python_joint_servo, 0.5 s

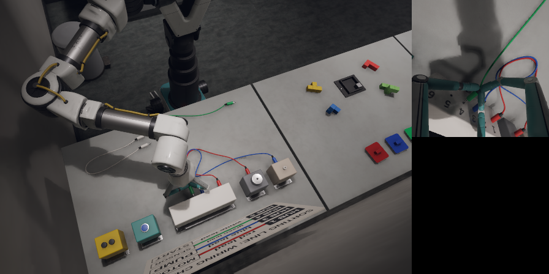R joints 80 57 -81 110 82 -80 -49, 601 -244 12, 8 16 -98, -20 97 14, 2, tips 0 -9 166, 5 4 165, -4 5 166. Torso joints 280. Base. Camera 815 -343 910, -36 23 -90, 45 89 5
arm.servo_j([1.401, 0.991, -1.407, 1.916, 1.439, -1.391, -0.850])
arm.gripper.move(0.002)
arm.move_thumb(0.000, -0.009, 0.166)
arm.move_index(0.005, 0.004, 0.165)
arm.move_middle(-0.004, 0.005, 0.166)
torso.move(0.280)
base.move(0.000, 0.000, 0.000)

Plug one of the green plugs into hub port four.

arm.servo_j([1.403, 0.979, -1.404, 1.893, 1.440, -1.393, -0.850])
arm.gripper.move(0.000)
arm.move_thumb(0.000, -0.001, 0.162)
arm.move_index(-0.002, -0.002, 0.161)
arm.move_middle(0.003, -0.001, 0.161)
